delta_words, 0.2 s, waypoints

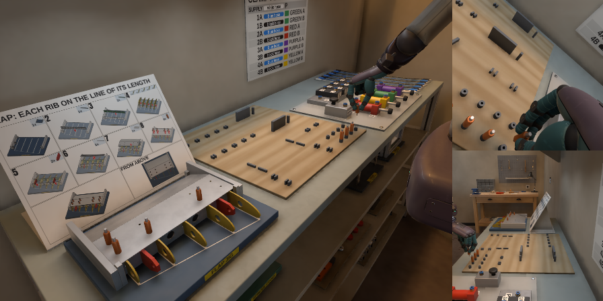R 416 344 938, 0 100 0, -74 0 68, 3, tips 15 37 124, 24 56 125, 6 56 125, -10 42 58, -22 42 52. Base. Camera 444, -3 46 89, 100 7 0

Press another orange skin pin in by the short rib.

R left 60 up 20 near 50 ccw 7 close 3t501507498i499497500m500498499r500500500l500500500 B500500501
